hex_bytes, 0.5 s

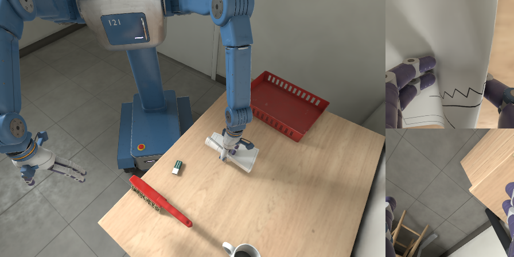R -417 600 275, 0 100 -2, 99 0 13, 126, tips 0 -75 146, 12 74 147, -12 74 147. L 131 780 456, -4 100 -5, -61 -7 -79, 33, tips 0 26 146, 12 -24 147, -12 -25 147. Camera 799, -1 80 61, 100 2 0

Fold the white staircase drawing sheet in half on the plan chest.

8008008008008008000008008008008008008008008008007F08AE7C15FB8017F03BE80089A8018006CC7CB8007127F5
